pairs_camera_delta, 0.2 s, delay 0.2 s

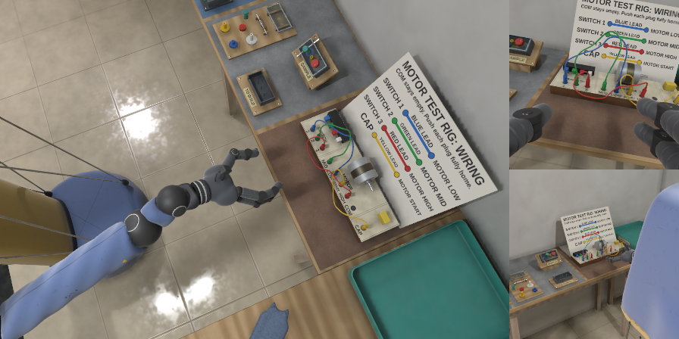R 23 5 957, 81 -26 52, 47 82 -33, 96, tips 0 -60 177, 15 58 178, -15 58 178. Base. Camera 1081, 0 -29 -96

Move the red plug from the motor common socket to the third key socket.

done
